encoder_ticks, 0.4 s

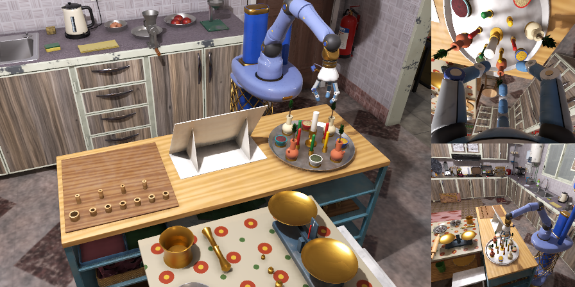R joints 3 27 7 81 -4 65 -70, 596 15 260, 13 -1 -99, 26 96 2, 52, tips 0 -34 147, 29 17 146, -30 17 147. Torso joints 590. Base. Camera 1941 -982 1176, -76 27 -59, 33 94 0
2079,2356,2126,2969,1997,2787,1253,52,0,-34,147,29,17,146,-30,17,147,590,0,0,2048

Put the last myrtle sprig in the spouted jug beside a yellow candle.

2114,2205,2130,3163,2025,2795,1220,52,0,-33,147,30,17,146,-30,17,147,590,0,0,2048
